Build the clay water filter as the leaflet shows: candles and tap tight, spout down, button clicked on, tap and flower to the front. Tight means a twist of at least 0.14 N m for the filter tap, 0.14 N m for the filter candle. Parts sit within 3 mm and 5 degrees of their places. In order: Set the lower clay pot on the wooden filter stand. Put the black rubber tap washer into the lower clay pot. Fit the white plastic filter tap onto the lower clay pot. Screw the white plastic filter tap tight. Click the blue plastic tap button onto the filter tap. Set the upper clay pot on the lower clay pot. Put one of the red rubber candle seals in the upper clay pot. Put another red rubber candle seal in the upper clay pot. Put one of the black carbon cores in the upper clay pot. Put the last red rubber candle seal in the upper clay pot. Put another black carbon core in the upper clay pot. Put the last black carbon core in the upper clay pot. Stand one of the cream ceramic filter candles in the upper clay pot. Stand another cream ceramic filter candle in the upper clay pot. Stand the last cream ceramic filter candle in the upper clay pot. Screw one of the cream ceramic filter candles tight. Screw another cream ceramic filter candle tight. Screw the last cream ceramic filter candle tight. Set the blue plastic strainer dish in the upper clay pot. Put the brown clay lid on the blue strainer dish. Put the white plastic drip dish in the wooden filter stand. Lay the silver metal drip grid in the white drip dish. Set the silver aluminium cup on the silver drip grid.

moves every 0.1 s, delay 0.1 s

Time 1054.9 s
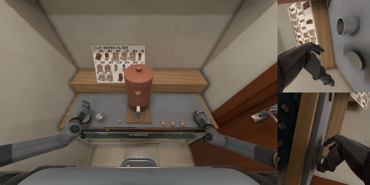C550 R629674335567549556440490579042t516508624i527589625m506545564r486542556e626579243 L398650330429548551448512415096t517513622i529394623m506393624r482394621e375564239 E500550

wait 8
Rt504519499r500501500
hold
hold
hold
hold
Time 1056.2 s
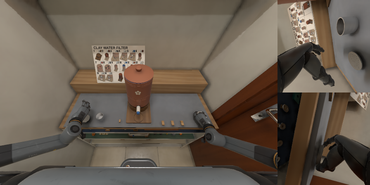C550 R629674335567548556440490579043t517508624i527589625m506545564r486543556e626579243 L398650330429548551448512415096t517513622i529394623m506393624r482394621e375564239 E500550

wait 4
R500499500
R500498500
R500495500e501495502
R500493500e502493502
R501492500
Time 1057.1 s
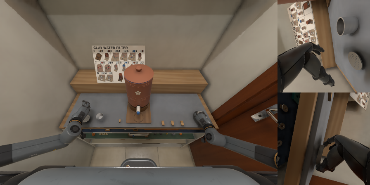C550 R629673335567548557440490579043t517508624i527589625m506545564r486543556e626577243 L398651330429548551448512415096t517513622i529394623m506393624r482394621e375565239 E500550

R501492500
R500492500
R500493500
R500495500
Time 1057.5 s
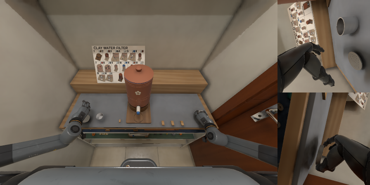C550 R629669335567549556440490579043t517508624i527589625m506545564r486543556e627574243 L398650330429548551448512415096t517513622i529394623m506393624r482394621e375565239 E500550

R500496500
hold
R500499500
hold
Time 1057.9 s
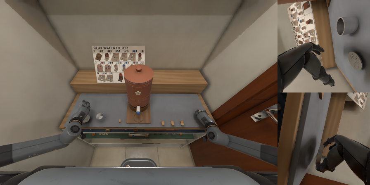C550 R629668335567549556440490579043t517508624i527589625m506545564r486543556e628573243 L398650330429548551448512415096t517513622i529394623m506393624r482394621e375565239 E500550

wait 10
Rt501519498
hold
hold
hold
hold
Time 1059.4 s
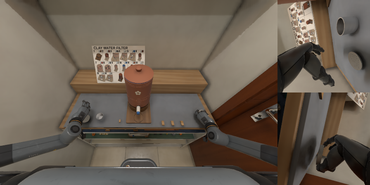C550 R629668335567549556440490579042t516508623i527589625m506545564r486543556e628573243 L398650330429548551448512415096t517513622i529394623m506393624r482394621e375565239 E500550

hold
Rt503518499
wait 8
Rt504519499
hold
hold
hold
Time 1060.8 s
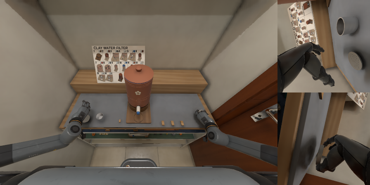C550 R629668335567549556440490579043t518508624i527589625m506545564r486543556e628573243 L398650330429548551448512415096t517513622i529394623m506393624r482394621e375565239 E500550

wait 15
Rt501519499
hold
hold
hold
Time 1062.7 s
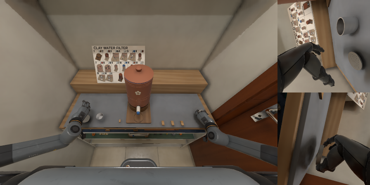C550 R629668335567549556440490579042t516508624i527589625m506545564r486543556e628573243 L398650330429548551448512415096t517513622i529394623m506393624r482394621e375565239 E500550

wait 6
Rt504519499
hold
hold
hold
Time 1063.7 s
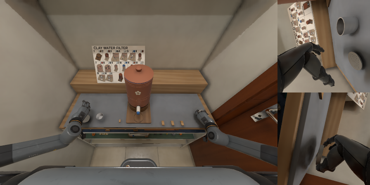C550 R629668335567549556440490579043t517508624i527589625m506545564r486543556e628573243 L398650330429548551448512415096t517513622i529394623m506393624r482394621e375565239 E500550

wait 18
Rt501519498
hold
hold
hold
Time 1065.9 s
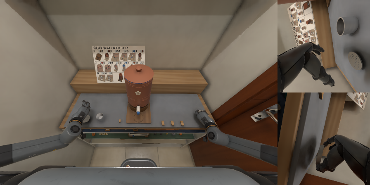C550 R629668335567549556440490579042t516508623i527589625m506545564r486543556e628573243 L398650330429548551448512415096t517513622i529394623m506393624r482394621e375565239 E500550

hold
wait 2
Rt504518499
hold
hold
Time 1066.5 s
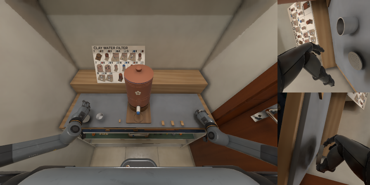C550 R629668335567549556440490579042t517508623i527589625m506545564r486543556e628573243 L398650330429548551448512415096t517513622i529394623m506393624r482394621e375565239 E500550

hold
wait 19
Rt501519499
hold
hold
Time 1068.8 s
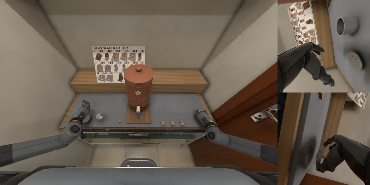C550 R629668335567549556440490579042t516508624i527589625m506545564r486543556e628573243 L398650330429548551448512415096t517513622i529394623m506393624r482394621e375565239 E500550

hold
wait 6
Rt504519499
hold
hold
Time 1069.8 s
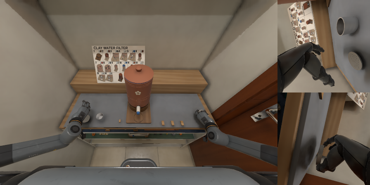C550 R629668335567549556440490579042t517508624i527589625m506545564r486543556e628573243 L398650330429548551448512415096t517513622i529394623m506393624r482394621e375565239 E500550

hold
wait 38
Rt501519499
R498499500501500500500
R496498500
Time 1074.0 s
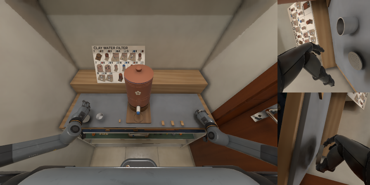C550 R629668335567548557440489579042t516508624i527589625m506545564r486543556e627573243 L398650330429548551448512415096t517513622i529394623m506393624r482394621e375565239 E500550

R492496499
R488495498500499500500
R483494497501498501500
R477494496501498501500t504519499
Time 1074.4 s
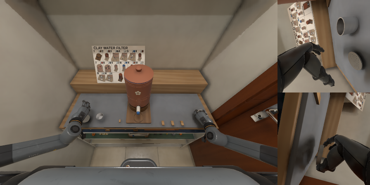C550 R624666334566548558439488578042t516508624i527589625m506545564r486543556e628572242 L398650330429548551448512415096t517513622i529394623m506393624r482394621e375565239 E500550

R471494495501497500500
R466495495501496500500
R462496495501495500500
R460497494500495500500
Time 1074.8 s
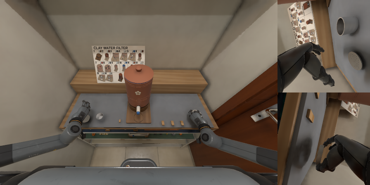C550 R609664332562548562435487575042t517508624i527589625m506545564r486543556e628573240 L398650330429548551448512415096t517513622i529394623m506393624r482394621e375565239 E500550

R460497493500495500500e498506501
R459498493500494500500e498507502
R459499494500494500500e497510501
R459499494501494500500
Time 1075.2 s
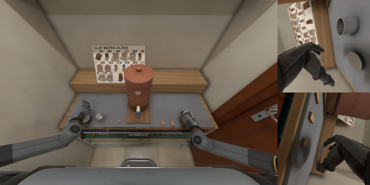C550 R591663329557548567429488569042t517508624i527589625m506545564r486543556e626577241 L398650330429548551448512415096t517513622i529394623m506393624r482394621e375564239 E500550

R459500493501493500500
R458501493500493500500
R458502493500493500500
R460502494501492500500
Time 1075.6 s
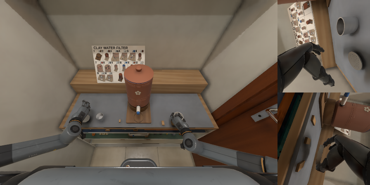C550 R572663326550547573422487561042t517508624i527589625m506545564r486543556e624584241 L398650330429548551448512415096t517513622i529394623m506393624r482394621e375564239 E500550

R460503494501492500500
R460504493500493500500e491516506
R460504493500493500500
R460503494500492500500
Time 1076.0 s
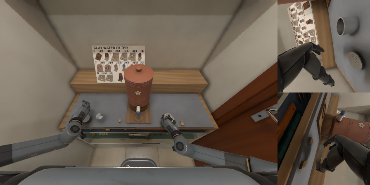C550 R554664323541546579416487552042t517508624i527589625m506545564r486543556e619592242 L398650330429548551448512415096t517513622i529394623m506393624r482394621e375564239 E500550

R461503495500492500500
R462504495500493500500
R463504496501493500500
R464504497501493500500
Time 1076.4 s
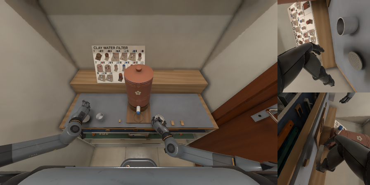C550 R537666321532545583410487542042t517508624i527589625m506545564r486543556e613599244 L398650330429548551448512415096t517513622i529394623m506393624r482394621e375564239 E500550

R465503498500494500500
R465503499500494500500
R467503500501494500500e484513511
R468502500501494500500
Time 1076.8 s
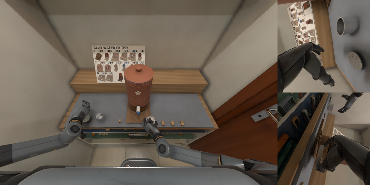C550 R521668320525544586407487534042t517508624i527589625m506545564r486543556e606606247 L398650330429548551448512415096t517513622i529394623m506393624r482394621e375564239 E500550

R470502502500495500500
R473502503500496500500
R477501505500497500500
R480501506500497500500
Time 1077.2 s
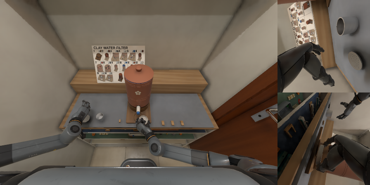C550 R509668321520543588405487528042t517508624i527589625m506545564r486543556e599611250 L398650330429548551448512415096t517513622i529394623m506393624r482394621e375564239 E500550

R485500508
R489500510500499500500
R493500510500499500500
R496500509
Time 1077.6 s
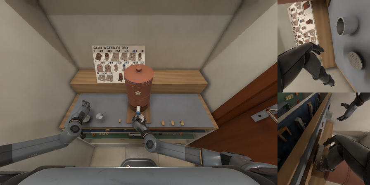C550 R503669325518543588404487526042t517508624i527589625m506545564r486543556e595613253 L398650330429548551448512415096t517513622i529394623m506393624r482394621e375564239 E500550

R498500508
R498500507
R499500505
R499500503
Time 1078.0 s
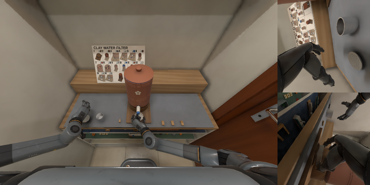C550 R502669329518543588404487526042t517508624i527589625m506545564r486543556e594613255 L398650330429548551448512415096t517513622i529394623m506393624r482394621e375564239 E500550

hold
hold
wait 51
R501502499
R501503499
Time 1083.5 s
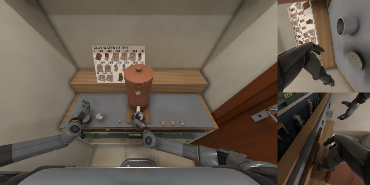C550 R502669329518543588404487525042t517508624i527589625m506545564r486543556e593613255 L398650330429548551448512415096t517513622i529394623m506393624r482394621e375564239 E500550

R500503500
R500503500
R500503500
R500503500
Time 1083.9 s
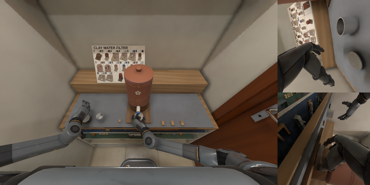C550 R502670329518543588404487525042t517508624i527589625m506545564r486543556e593614255 L398650330429548551448512415096t517513622i529394623m506393624r482394621e375564239 E500550

hold
hold
hold
hold
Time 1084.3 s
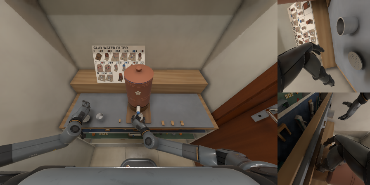C550 R502671329518543588404487525042t517508624i527589625m506545564r486543556e593614255 L398650330429548551448512415096t517513622i529394623m506393624r482394621e375564239 E500550

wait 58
Rt501519498
hold
hold
Rt502514500i499486500
Rt501505500i499495500
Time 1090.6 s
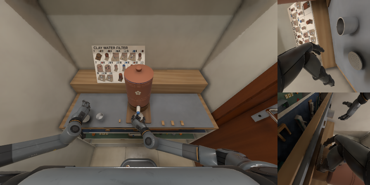C550 R502671329518543588404487525043t516508624i527589625m506545564r486543556e593614255 L398650330429548551448512415096t517513622i529394623m506393624r482394621e375564239 E500550

Rt501499500i500501500
hold
Rt500498500i500502500
Rt500498500i500502500
Rt500492500i500506500m500500502r500499502
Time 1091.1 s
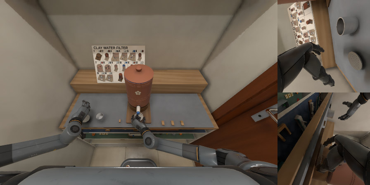C550 R502671329518543588404487525046t516506623i528592625m506545564r486543556e593614255 L398650330429548551448512415096t517513622i529394623m506393624r482394621e375564239 E500550

Rt501490500i501507500m500499506r500499505
Ri500504500m500500506r500499505
Rm500500506r500499505
R500501499m500500506r500499505
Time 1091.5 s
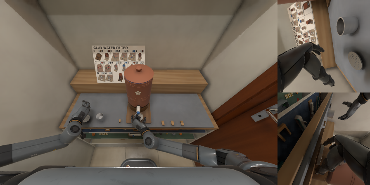C550 R502671329518543588404487525059t517496623i528598625m506544569r487542561e593614255 L398650330429548551448512415096t517513622i529394623m506393624r482394621e375564239 E500550

R500500498r500499504
R501500496r500499503
R502500492m500500501
R501499489
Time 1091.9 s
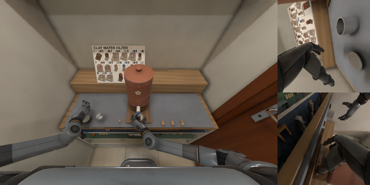C550 R503671327518543588404487525059t517495623i528598625m506544574r487541566e593614254 L398650330429548551448512415096t517513622i529394623m506393624r482394621e375564239 E500550

R501497486
R501495483
R501492482e507497493
R501489483t500503500i500498500
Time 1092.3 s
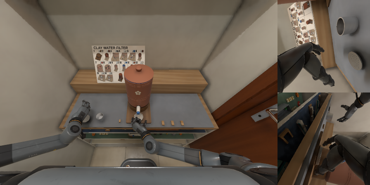C550 R503669321518543588404487525059t517495623i528598625m506544575r487540566e596613251 L398650330429548551448512415096t517513622i529394623m506393624r482394621e375564239 E500550

R501487486t500509500i500493500
R500486490t500512500i499489500
R500491495t500512500i499490500
Rt500512500i499490500
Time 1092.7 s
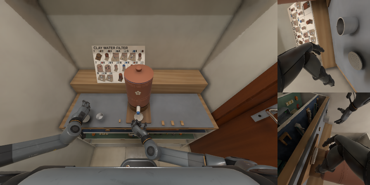C550 R503664315518543588404487525045t517505624i527589625m506544575r487540566e598612248 L398650330429548551448512415096t517513622i529394623m506393624r482394621e375565239 E500550

R500499500t500505500i499491500
Rt500504500i500497500
Ri500496500
hold
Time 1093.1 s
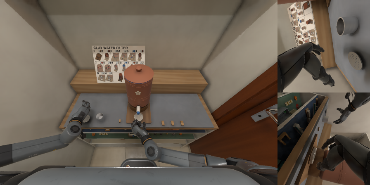C550 R503663315518543588404487526032t517513624i527580625m506544575r487540566e598612248 L398650330429548551448512415096t517513622i529394623m506393624r482394621e375565239 E500550

Rt500499500i500498500
Rt500505500i500493499m500500499r500500499
Rt499501500i500500499
Ri500501500m500500501r500500501
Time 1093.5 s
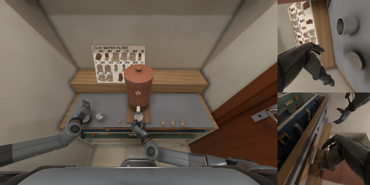C550 R503663315518543588404487526027t517516624i526575625m506544574r487540566e598612248 L398650330429548551448512415096t517513622i529394623m506393624r482394621e375564239 E500550

Rm500500501
Rt500499500r500500501
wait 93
R500492500
R499483500
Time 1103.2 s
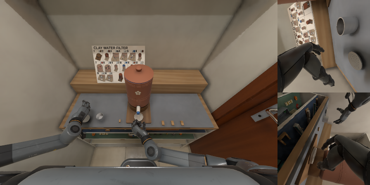C550 R503663315518543588404487525030t517514624i526578625m506544575r487540567e599612248 L398650330429548551448512415096t517513622i529394623m506393624r482394621e375564239 E500550

R499480500
R499480502
R499482506
R499484509
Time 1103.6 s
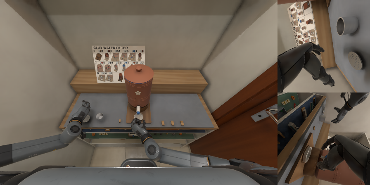C550 R503654316518543588404487525030t517514624i526578625m506544575r487540567e600611247 L398650330429548551448512415096t517513622i529394623m506393624r482394621e375565239 E500550

R499487512
R500491514
R500494515
R500496515
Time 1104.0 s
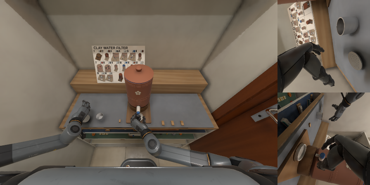C550 R503649321518543588404487526030t517514624i526578625m506544575r487540567e600611249 L398650330429548551448512415096t517513622i529394623m506393624r482394621e375565239 E500550

R500499515e499498511
R500500514
R500500512
R501500510
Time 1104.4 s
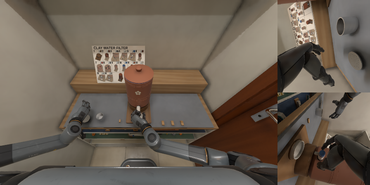C550 R502649328518543588404487526030t517514624i526578625m506544575r487540567e599610253 L398650330429548551448512415096t517513622i529394623m506393624r482394621e375565239 E500550

R501500508
R500499505
hold
R500500500
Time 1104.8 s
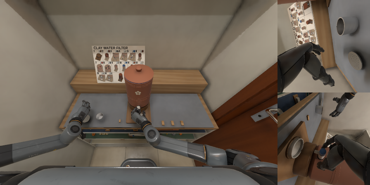C550 R502649331518543588404487526030t517514624i526578625m506544575r487540567e599610255 L398650330429548551448512415096t517513622i529394623m506393624r482394621e375565239 E500550

hold
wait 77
R501500500
R502499500
R502499500
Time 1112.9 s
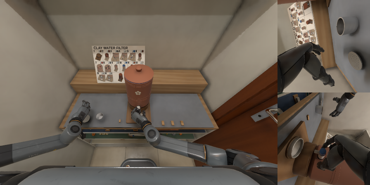C550 R503649331518543588404487525030t517514624i526578625m506544575r487540567e599610254 L398650330429548551448512415096t517513622i529394623m506393624r482394621e375565239 E500550

R502500500
R502500500
R502499500
hold
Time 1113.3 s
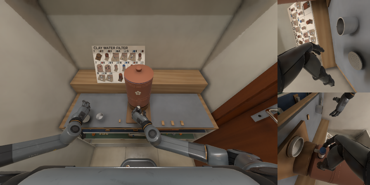C550 R504649331518543588404487525030t517514624i526578625m506544575r487540567e600610254 L398650330429548551448512415096t517513622i529394623m506393624r482394621e375565239 E500550

R501500500
hold
R501500500
hold
hold
hold
hold
hold
Ri500499500
Ri500498499
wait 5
